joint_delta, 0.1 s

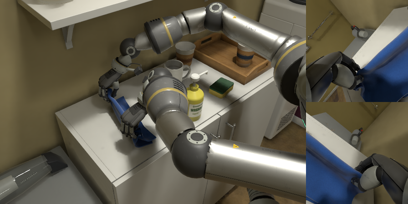R joints -47 136 53 70 126 -35 -25, 795 -277 60, 0 0 -100, 83 55 0, 1, tips 13 35 102, 19 49 105, 4 47 104, -10 43 102, -23 44 92. L joints 115 -6 -96 72 56 -98 111, 690 -119 59, 0 0 -100, -83 -55 0, 4, tips 16 -35 102, 19 -52 106, 3 -51 105, -11 -45 103, -23 -46 92. Torso joints 155. Camera 557 488 696, 8 -76 -64, -100 -10 -1

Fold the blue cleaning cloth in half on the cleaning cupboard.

R477520510472508504491499t502517492i499487495m500495498r500500500l500500500 L490508494491491516492496t500484493i499514495m500506498r500500500
